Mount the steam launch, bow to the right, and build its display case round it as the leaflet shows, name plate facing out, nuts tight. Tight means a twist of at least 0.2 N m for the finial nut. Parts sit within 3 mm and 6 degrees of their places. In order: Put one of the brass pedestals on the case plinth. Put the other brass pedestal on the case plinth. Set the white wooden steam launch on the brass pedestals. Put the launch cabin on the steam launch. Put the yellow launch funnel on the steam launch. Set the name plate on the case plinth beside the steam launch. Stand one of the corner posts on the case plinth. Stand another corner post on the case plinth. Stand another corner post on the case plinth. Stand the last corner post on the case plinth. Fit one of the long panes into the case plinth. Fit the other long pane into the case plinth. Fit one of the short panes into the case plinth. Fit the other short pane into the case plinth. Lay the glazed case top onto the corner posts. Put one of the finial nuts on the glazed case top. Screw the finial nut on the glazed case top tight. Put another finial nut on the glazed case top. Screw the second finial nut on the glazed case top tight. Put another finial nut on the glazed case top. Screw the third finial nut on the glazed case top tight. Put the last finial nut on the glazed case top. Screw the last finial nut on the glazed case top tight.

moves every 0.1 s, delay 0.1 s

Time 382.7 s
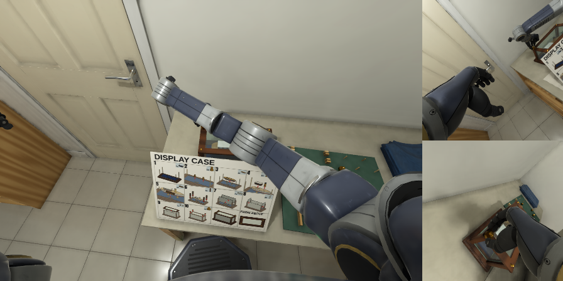C556 R491649370500600500595500531024t514528624i523566625m507566625r490540564l479540558e527598312 L385580302508598519465521409066t515494625i521413625m504413625r488412622l473411609e381590217 E491556

R502502497500453501500m500495500e547521494
R501505498500467500500t500504500i500496500m500495500
R501508498500487500500i500496500
R500509499500500500500t500505499i500499500m499498499r500500499
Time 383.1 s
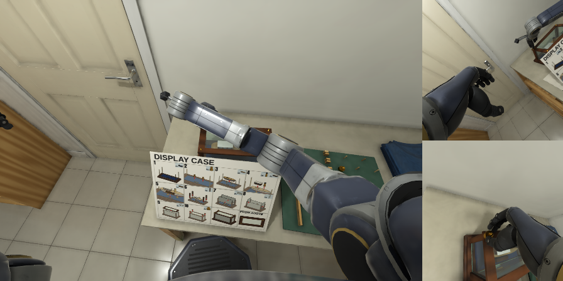C556 R490650370500600500554500584014t515532624i523562625m507562625r490540566l478539559e544607309 L385580302508598520465521409066t515494625i521413625m504413625r488412622l473411609e381590218 E491556

R500513499500505500500t500505498i500499499r500500498l501501499
R501516499499509500500m500497498l501501498
R502518500499512500500r500500498
R503518500499518500500m500496499
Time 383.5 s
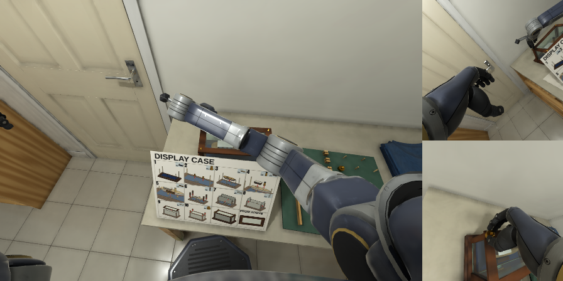C556 R490651371500600501558499582012t513535623i523560624m506563625r490540565l479539558e543607311 L385580303508598520465521409066t515494625i521413625m504413625r488412622l473411609e381591219 E491556

R503517500499526500500l500500499
R502511500499530500500t500507499
R503511498499531500500t503507499m500496500r500500499
R503511497499532500500t505509499i499499500l500500499
